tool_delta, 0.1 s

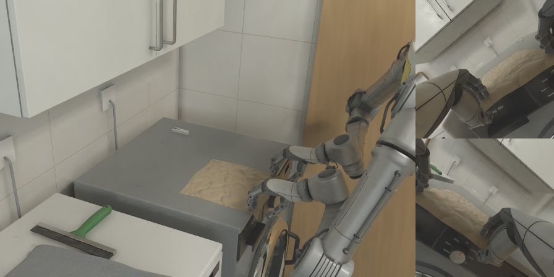R 277 777 1363, -38 91 17, -83 -41 37, 35, tips 14 25 134, 25 76 136, 6 77 135, -11 77 131. L 193 778 1170, -38 91 17, 83 42 -36, 35, tips 14 -25 134, 24 -77 136, 7 -76 135, -11 -77 131. Camera 787, 2 43 90, 100 -4 0

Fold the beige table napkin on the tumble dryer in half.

R500500506480500500501t500500500i499500500m500499500r500501500 L500499506520500500501t500501500i500499499m500499500r500500500
